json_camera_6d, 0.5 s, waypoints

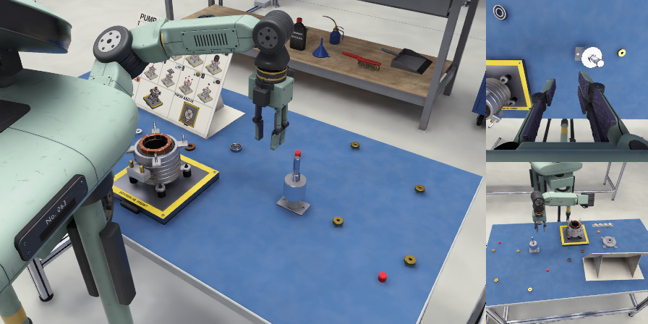R 59 -61 1053, -1 80 60, 82 35 -46, 38. Base. Camera 796, 0 -79 -61
{"arm": {"position": [0.059, -0.061, 1.053], "rotation": [0.575, -0.491, 0.655, 0.818, 0.351, -0.455], "gripper": 0.038}, "base": [0.000, 0.000, 0.000]}

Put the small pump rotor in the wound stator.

{"arm": {"position": [0.123, -0.042, 1.049], "rotation": [0.575, -0.501, 0.647, 0.818, 0.349, -0.456], "gripper": 0.032}, "base": [0.000, 0.000, 0.000]}
